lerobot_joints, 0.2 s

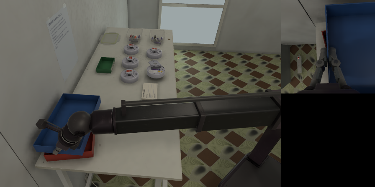R joints 34 222 226 -9 -54 -166, 900 -603 63, 42 -43 -80, -71 -70 1, 1. Torso joints 569. Camera 938 -102 682, -49 -58 -66, -77 64 0
{"j1.pos": 34.0, "j2.pos": 221.8, "j3.pos": 225.9, "j4.pos": -8.8, "j5.pos": -54.1, "j6.pos": -166.0, "grip.pos": 2, "t1.pos": 569.3}

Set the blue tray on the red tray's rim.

{"j1.pos": 34.1, "j2.pos": 221.7, "j3.pos": 225.7, "j4.pos": -8.6, "j5.pos": -54.3, "j6.pos": -165.7, "grip.pos": 0, "t1.pos": 569.8}
